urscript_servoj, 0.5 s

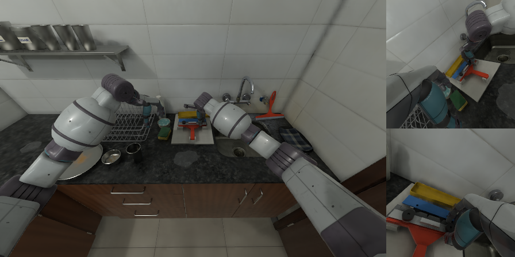R joints 76 20 -58 77 25 -79 58, 889 -57 72, -1 2 -100, 98 -21 -1, 27, tips 22 35 153, 34 83 154, 9 82 155. L joints 62 41 -31 110 52 -85 15, 728 206 217, 0 0 -100, -91 42 0, 87, tips 22 -5 153, 30 -111 155, 6 -112 154. Torso joints 508. Base. Head 0 42. Camera 180 -1 645, 74 0 -67, 0 -100 0
servoj([1.3240, 0.3514, -1.0090, 1.3504, 0.4326, -1.3787, 1.0169]) # right
rq_move(198) # right
set_thumb([0.022, 0.035, 0.153]) # right
set_index([0.034, 0.083, 0.154]) # right
set_middle([0.009, 0.082, 0.155]) # right
servoj([1.0889, 0.7199, -0.5327, 1.9142, 0.9026, -1.4887, 0.2688]) # left
rq_move(69) # left
set_thumb([0.022, -0.005, 0.153]) # left
set_index([0.030, -0.111, 0.155]) # left
set_middle([0.006, -0.112, 0.154]) # left
set_torso([0.508])
set_base([0.000, 0.000, 0.0000])
set_head([-0.0015, 0.7346])

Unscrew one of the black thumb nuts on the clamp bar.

servoj([1.3590, 0.1322, -0.9555, 1.1111, 0.1893, -1.8145, 1.6249]) # right
rq_move(213) # right
set_thumb([0.021, 0.039, 0.153]) # right
set_index([0.034, 0.079, 0.154]) # right
set_middle([0.009, 0.078, 0.155]) # right
servoj([1.0912, 0.7182, -0.5341, 1.9176, 0.9002, -1.4917, 0.2722]) # left
set_thumb([0.022, -0.004, 0.153]) # left
set_middle([0.006, -0.111, 0.154]) # left
